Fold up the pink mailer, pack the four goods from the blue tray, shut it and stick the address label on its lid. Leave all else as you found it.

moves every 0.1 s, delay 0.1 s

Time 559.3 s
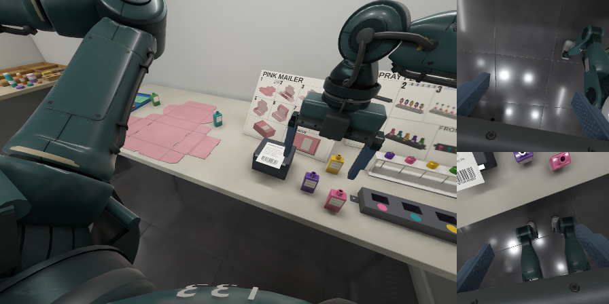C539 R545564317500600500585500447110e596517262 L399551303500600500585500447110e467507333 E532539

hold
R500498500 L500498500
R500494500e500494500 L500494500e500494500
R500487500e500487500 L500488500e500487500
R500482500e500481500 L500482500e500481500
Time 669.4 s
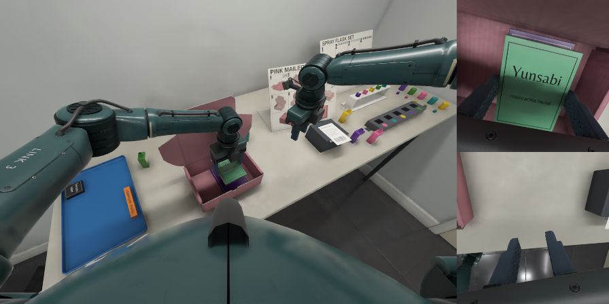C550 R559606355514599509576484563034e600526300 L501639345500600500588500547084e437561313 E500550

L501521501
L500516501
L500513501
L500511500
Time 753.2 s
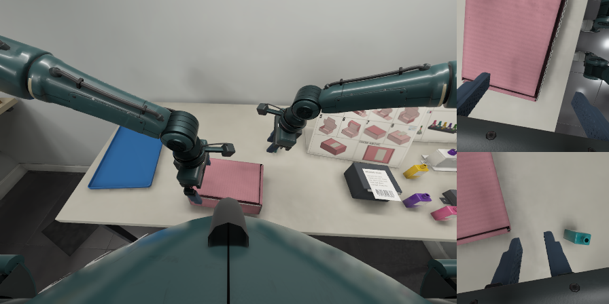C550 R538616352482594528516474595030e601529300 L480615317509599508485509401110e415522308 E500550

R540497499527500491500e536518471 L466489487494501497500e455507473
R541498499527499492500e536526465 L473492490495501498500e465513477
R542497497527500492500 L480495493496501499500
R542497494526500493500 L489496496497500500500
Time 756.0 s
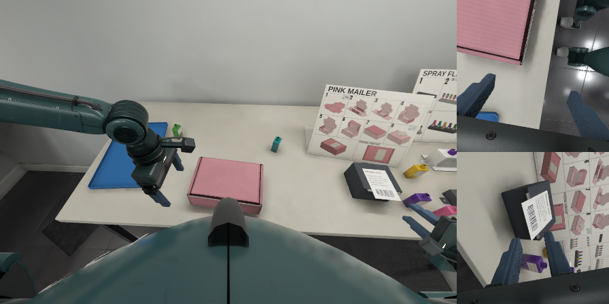C550 R625624298512547587506412547030e627537204 L464610311514599498484500401092e391524294 E500550

R503515519514500498500e518511569 L501500501500500500460
R501513518511499499500e513510567 L500500500500500500460
R501510518508500499500 L499500500500500500460
R502508517 L500501499500500500460
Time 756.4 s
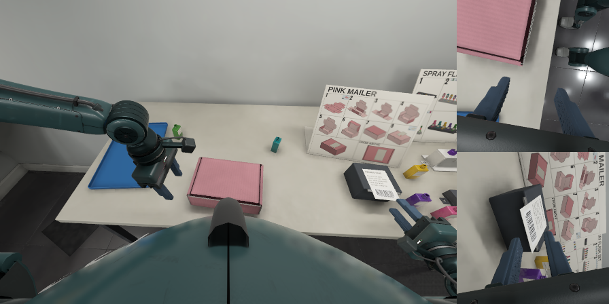C550 R625630306512530595504405530030e634543228 L464610311514599498484500401056e391524294 E500550

R502506518502501500500 L500500500500500500460
R502505517502500500500 L500500500500500500460
R501504515e498507513 L500500500500500500466
R501503509e498504504
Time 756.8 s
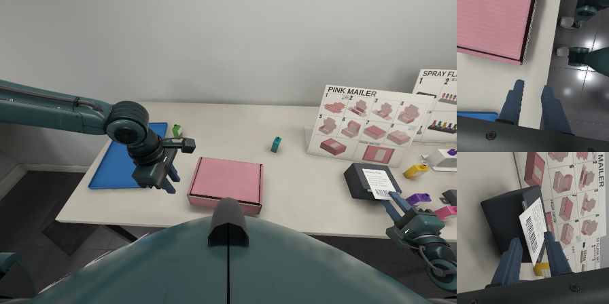C550 R626633313512526596503403526030e634547241 L464610311514599498484500401020e391524294 E500550

Re500502499
hold
hold
hold
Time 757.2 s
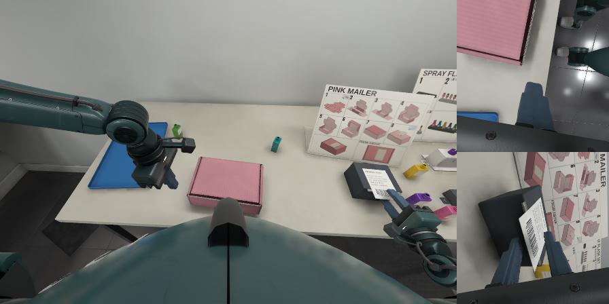C550 R626633315512526596503404526030e634548242 L464610311514599498484500401000e391524294 E500550

hold
R500500500500500500470
hold
hold
hold
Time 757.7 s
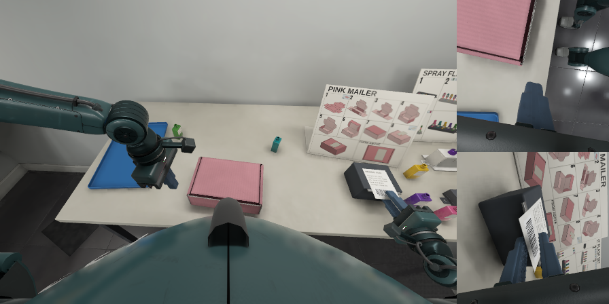C550 R626633315512526596503404526013e634548242 L464610311514599498484500401000e391524294 E500550

hold
hold
R499502498499500500500
R499499495
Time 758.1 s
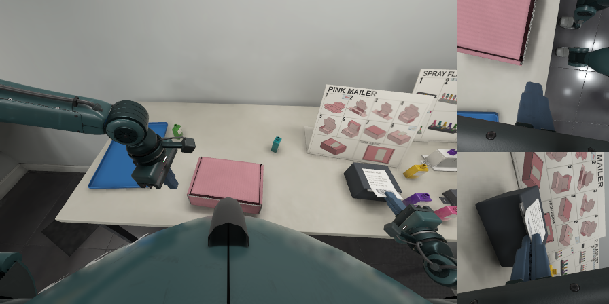C550 R626632315512525596503403525000e634548242 L464610311514599498484500401000e391524294 E500550

R498493490
R498486486
R499481486e501484477 Le501500500
R499478485e500481477
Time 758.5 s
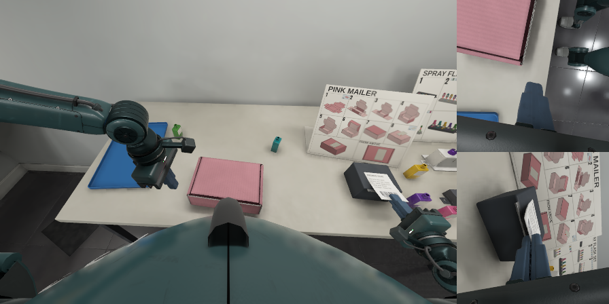C550 R626628311513526596503403526000e635545236 L464610311514599498484500401000e391524294 E500550

R498476486e498478478 L500500501e500499500
R497473492
R495476498
R490483505
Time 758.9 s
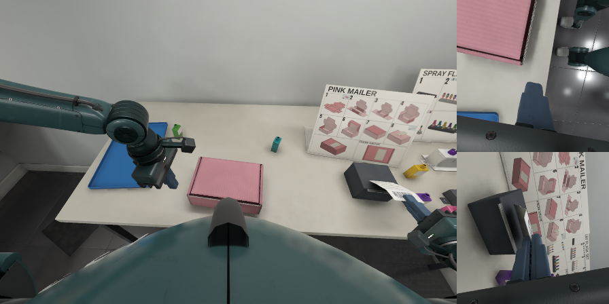C550 R625617306513526596503404526000e634536226 L464610311514599498484500401000e391524294 E500550

R481491511500499500500
R470497517500498500500
R460500522501497500500
R455501525501497500500
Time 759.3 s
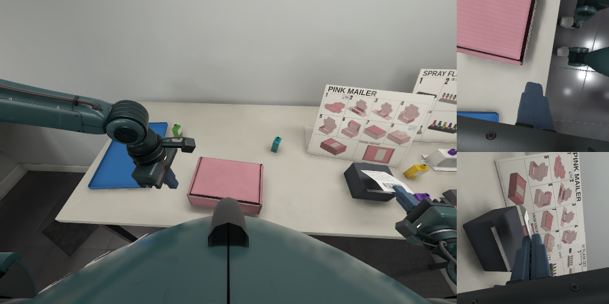C550 R614614312511526596503404526000e634536226 L464610311514599498484500401000e391524294 E500550

R452500525500497500500
R450500526500497500500
R451500525500497500500
R455500523
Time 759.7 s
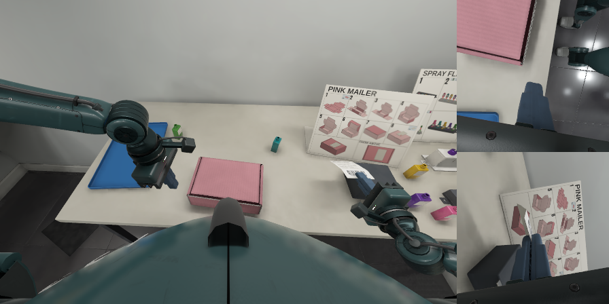C550 R596614322507526596501403526000e635545239 L464610311514599498484500401000e391524294 E500550

R459500519500498500500e492521536
R459499516e489520537
R459499513e487520537
R458500510
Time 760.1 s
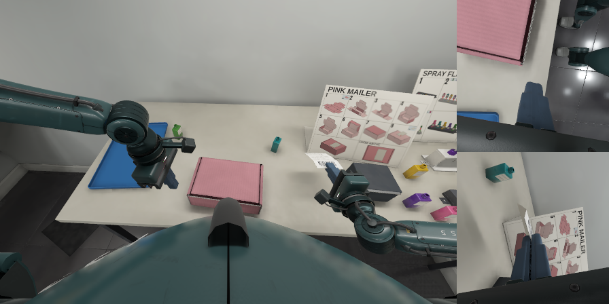C550 R578614331504526597501403526000e631556255 L464610311514599498484500401000e391524294 E500550

R458500507
R459500503
R459500500
R459501497500501500500e471525530
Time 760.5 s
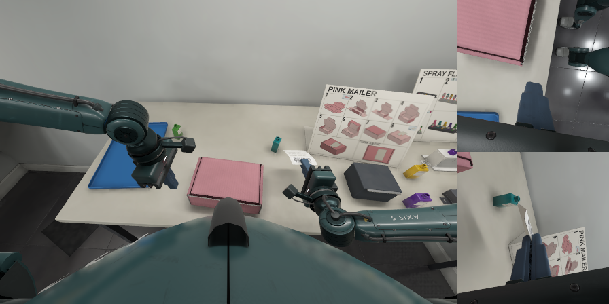C550 R557614334504526597501403526000e623566270 L464610311514599498484500401000e391524294 E500550

R457500495500503500500e465527530
R453499492500503500500e458530529
R449499490500503500500e451532526
R449500490500503500500
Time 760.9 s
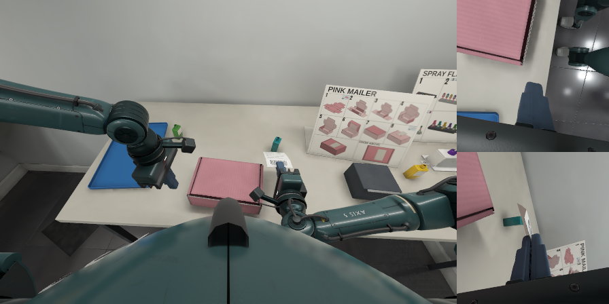C550 R537614331508526596501403526000e608578283 L464610311514599498484500401000e391524294 E500550

R448500489500503501500e447537507
R449500490500503500500e449541492
R452500491500503500500e450540484
R455500492500503500500e452533481
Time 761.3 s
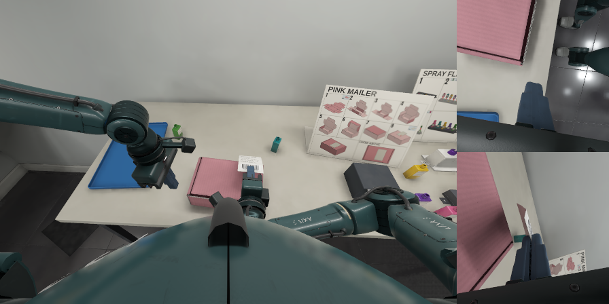C550 R515614327512526596503403526000e585594286 L464610311514599498484500401000e391524294 E500550

R462500493500502500500e460525481
R473500495e471518483
R485500497e484511488
R494500498500500500500
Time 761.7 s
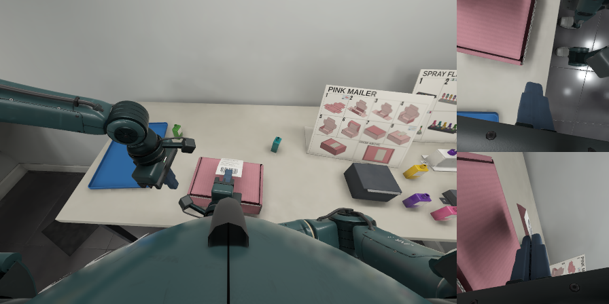C550 R501614325515526595504404526000e568606279 L464610311514599498484500401000e391524294 E500550

hold
R500500500
hold
R500504501 L505501504
R500512503e501507488 L515502512500500502500
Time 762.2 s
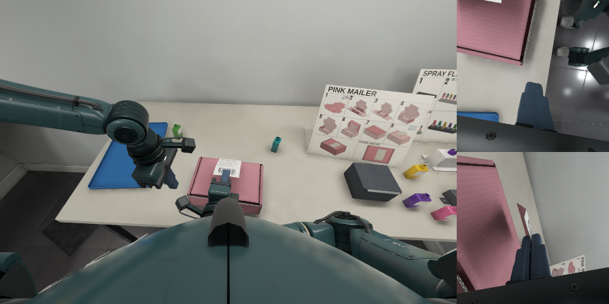C550 R500614325515526595504404526000e566607277 L464610311514599498484500401000e391524294 E500550

R500519504e501511480 L525504519500500503500
R500520502e501510479 L530504525500500503500
R499518499501500501500e500508483 L532504527501500503500
R499516496 L533504528501500503500
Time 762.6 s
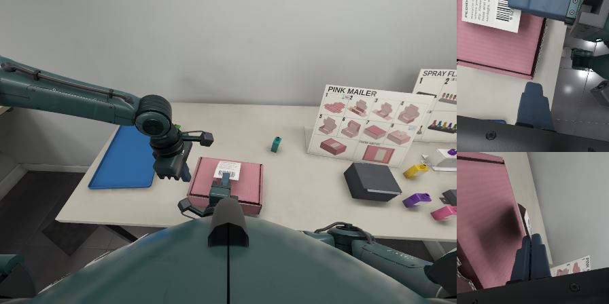C550 R500621326516526595503404526000e566611271 L474611319510599498484499401000e403524303 E500550

R499514495 L534504528501500503500
R499513495 L533504529501500503500
R499513495 L532505528501500504500
R500512496 L531505525501500503500e540507511
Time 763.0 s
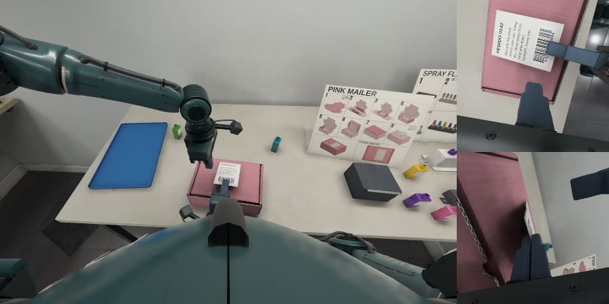C550 R499627324516526595504403525000e565612267 L489613331505600499484500401000e420527312 E500550

R500509497 L527507521501500502500
R500505498 L520512517501500502500
L513517512
L507523507
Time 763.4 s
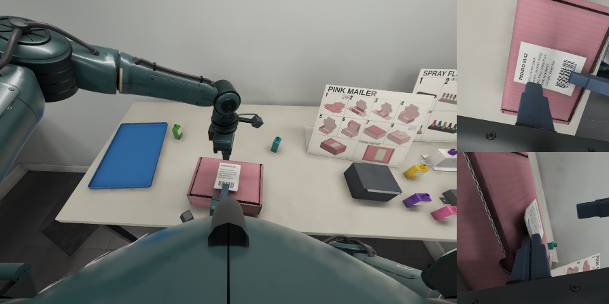C550 R499631323515526595504403525000e565613266 L500617340501600499484499401000e436531315 E500550

L502526503
L501525501
L500522500e507510501
L500518499500500501500e505507500
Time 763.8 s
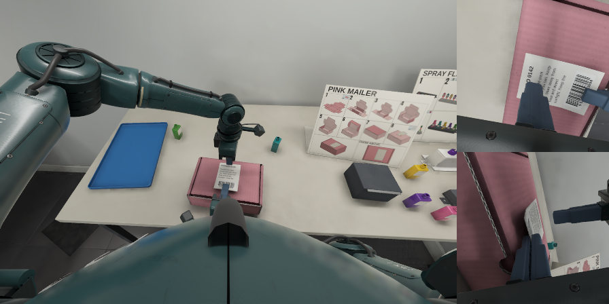C550 R499631323516526595504403525000e565613266 L502626342501600499484500401000e440539316 E500550

L500513500e505507500
L499512500
L499509500
L499507500
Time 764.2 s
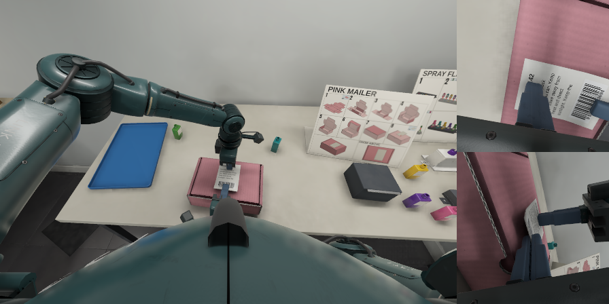C550 R499631323515526595504403525000e565613266 L502633342500600500484500401000e442542316 E500550

L499507500500500500500
hold
hold
R500500500499500500514
R500500500499500500512
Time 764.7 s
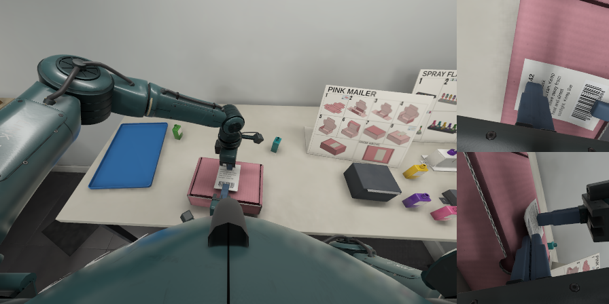C550 R499631323516525595504403525000e565613266 L502634343500600500484500401000e442542317 E500550

hold
hold
R499502494
R498499485
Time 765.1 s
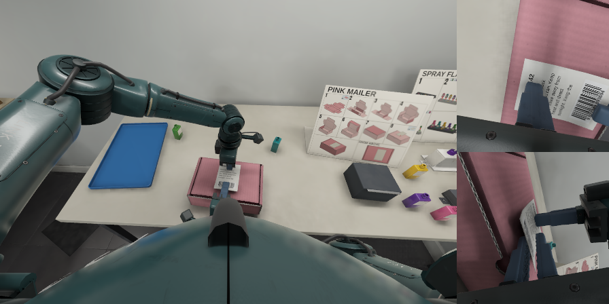C550 R499630323516525596504403525010e565613266 L502634343500600500484500401000e442542317 E500550

R500495478497500500500
R508489481494500501500e508505484
R517484488491500501500e516505479 L499504500
R526479493489500502500e521502481 L499498500
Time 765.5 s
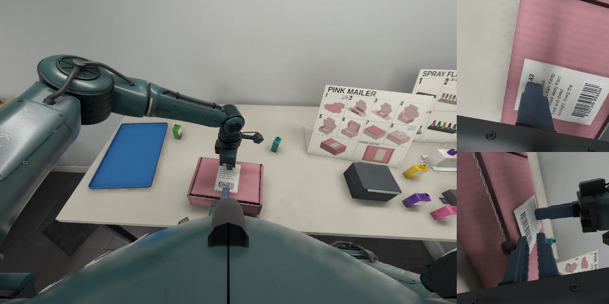C550 R500627316515529594505404529012e567614262 L502634343500600500484500401000e442542317 E500550

R530479497488500502500e522500486 L499493497
R529483500489501503500e520497492 L498490491
R530489504490502503500 L497495485
R533494511491503504500 L497504483
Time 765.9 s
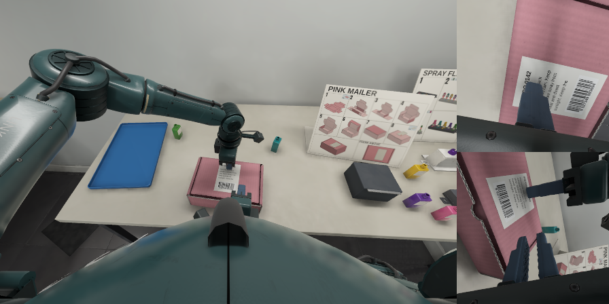C550 R512619314514546588508411545012e576614255 L502631340500600500484500401000e440540316 E500550

R538498516491504506500 L498510487
R543498521490504507500 L499511494
R544498522489504507500 L500508499
R542498521490504507500
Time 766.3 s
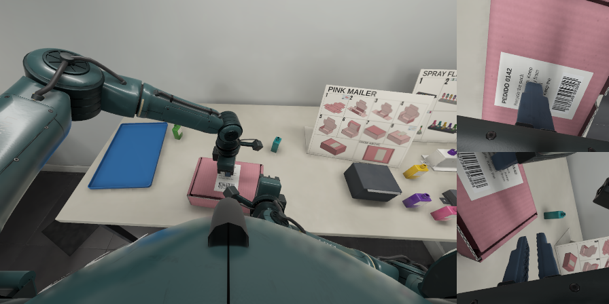C550 R526617319514557581516418555012e588610255 L501634335500600500484500401000e439540316 E500550

R535499518492504506500 L500504499
R525500513494503504500 L500497499
R515500508496501502500 L500492496
L499490491
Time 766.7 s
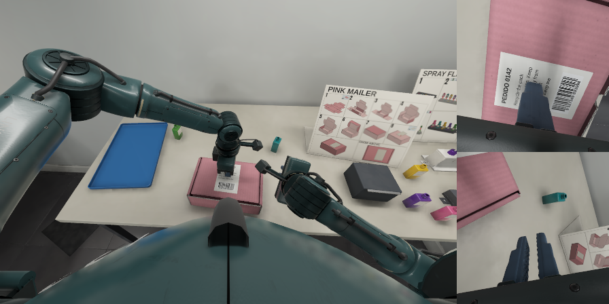C550 R543616327511570571528429565012e599604255 L501633335500600500484500401000e439540316 E500550

R501500501 L498495485e496490499
R500500500e501498502 L498504484
L499509487
L499512493
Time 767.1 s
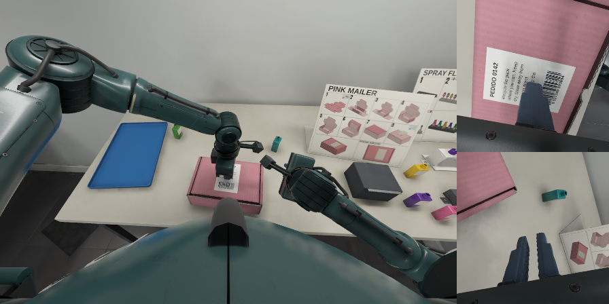C550 R545616328511571570528431566012e601603255 L500631330500600500484500401000e438536316 E500550

L499510498
L500507500
L500504500
L499497500
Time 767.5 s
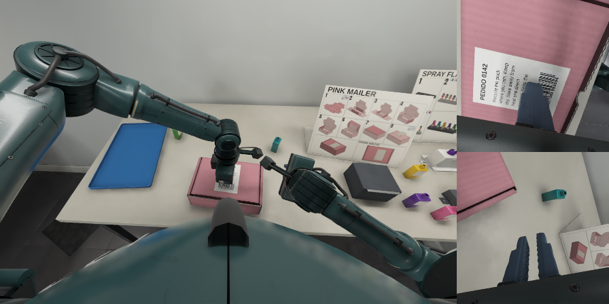C550 R545616328511571570528430566012e601603256 L500634328500600500484500401000e438538317 E500550

L499492497
L499490491
L498495485
L497503484
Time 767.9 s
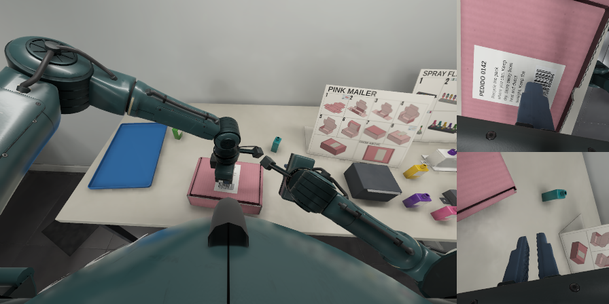C550 R545616328511571570528431566012e601603255 L500631327500600500484500401000e437536316 E500550

L497509487
L499511493
L500509498
L500506500
